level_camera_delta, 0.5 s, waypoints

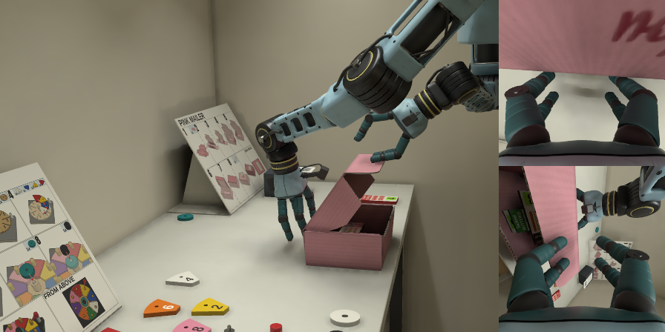R 251 230 1314, -76 59 26, -56 -80 19, 40, tips 19 -28 131, 19 28 131, -19 28 131, -19 -28 131. L 101 406 1331, 23 97 10, -29 17 -94, 75, tips 19 45 131, 19 -46 132, -19 -45 131, -19 45 131. Base. Camera 1263, -1 20 98, 100 4 0

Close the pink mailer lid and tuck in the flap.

R504585499495500485501t500499500i500500500m500500500r500499500 L501500500500500500501t500499500i500500500m500499500r500500500 B500500500
